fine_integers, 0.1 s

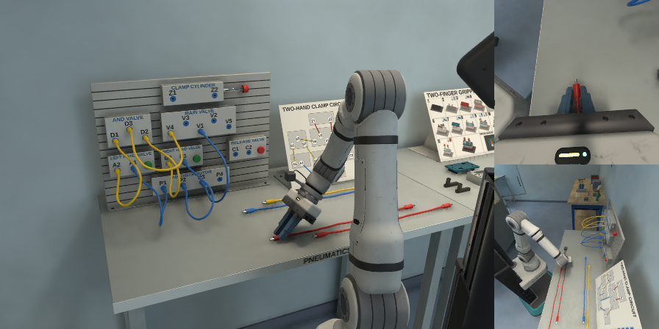R 289 -282 18, 51 39 -77, 61 -79 0, 14. Base. Camera 149 679 606, 22 -90 -37, -97 -24 0
28873,-28216,1849,-26141,-8907,-9482,1447,0,0,0

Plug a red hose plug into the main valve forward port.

28874,-28217,1850,-26140,-8905,-9478,0,-3,-4,0
